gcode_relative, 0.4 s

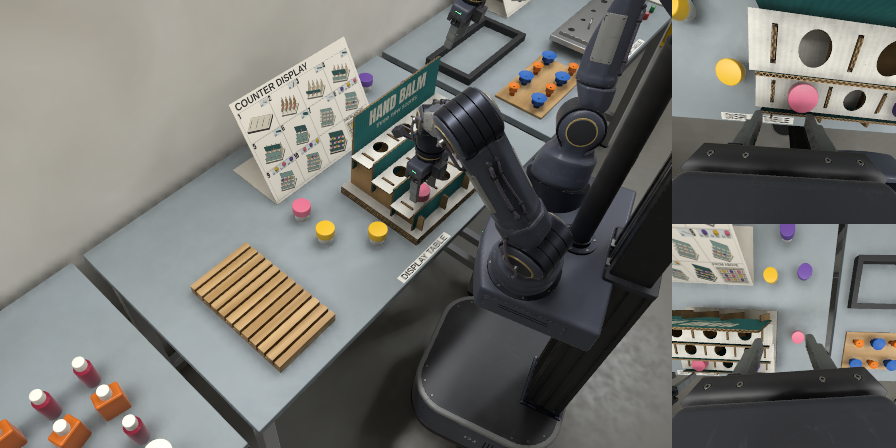R 434 -337 328, 19 -3 -98, -15 -99 0, 61. L 348 43 144, 0 0 -100, -25 -97 0, 61. Base. Camera 97 983 1183, 29 -56 -78, -89 -46 0

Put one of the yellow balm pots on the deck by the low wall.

T1 G91 G1 X0.1 Y0.4 Z0.0
T2 G91 G1 X31.3 Y65.1 Z-22.3 A0.0 B0.0 C0.0 S71.7
